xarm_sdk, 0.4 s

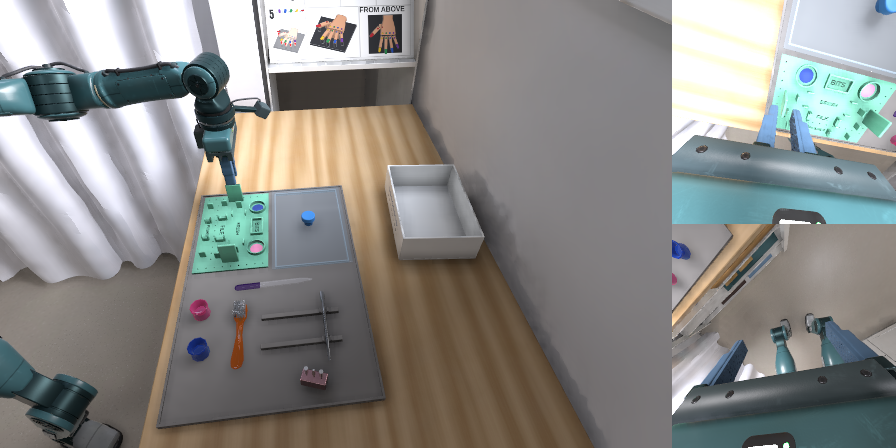R 413 54 177, 0 0 -100, 0 -100 0, 110. L 459 562 83, 0 0 -100, 43 -90 0, 18. Base. Camera 854 51 565, -21 66 -72, 95 31 1
right.set_servo_cartesian([412.9, 53.8, 176.7, -180.0, 0.0, 0.0])
right.set_gripper_position(850)
left.set_servo_cartesian([458.7, 561.9, 83.0, 179.8, 0.1, 25.4])
left.set_gripper_position(142)
base.move(0.0, 0.0, 0.0)

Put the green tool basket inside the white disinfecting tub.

left.set_servo_cartesian([458.3, 561.6, 54.0, 179.8, 0.1, 25.3])
